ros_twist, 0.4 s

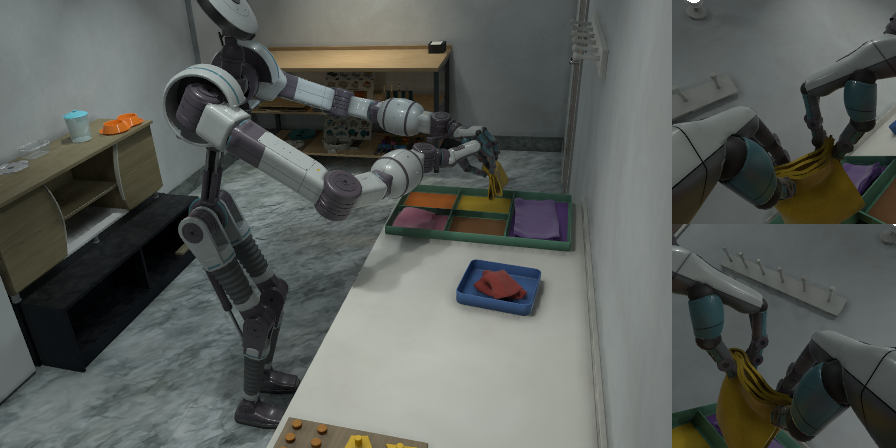R 876 201 190, 66 23 -71, 67 23 70, 5, tips 22 36 153, 30 62 155, 5 61 155. L 884 291 194, 58 -41 -71, -58 41 -71, 6, tips 22 -42 154, 30 -69 155, 6 -68 156. Base. Camera 803 -1849 1024, -21 87 -45, 98 19 -7

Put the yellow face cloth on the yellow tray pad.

right_twist: {linear: {x: 0.110, y: 0.034, z: -0.063}, angular: {x: 0.00, y: 0.00, z: 0.00}}
right_gripper: {position: 0.000}
right_thumb: {thumb_x: 0.000, thumb_y: 0.000, thumb_z: 0.000}
right_index: {index_x: 0.000, index_y: 0.000, index_z: 0.000}
right_middle: {middle_x: 0.000, middle_y: 0.000, middle_z: 0.000}
left_twist: {linear: {x: 0.112, y: 0.035, z: -0.064}, angular: {x: 0.00, y: 0.00, z: 0.00}}
left_gripper: {position: 0.000}
left_thumb: {thumb_x: 0.000, thumb_y: 0.000, thumb_z: 0.000}
left_index: {index_x: 0.000, index_y: 0.000, index_z: 0.000}
left_middle: {middle_x: 0.000, middle_y: 0.000, middle_z: 0.000}
cmd_vel: {linear: {x: 0.000, y: 0.000}, angular: {z: 0.000}}
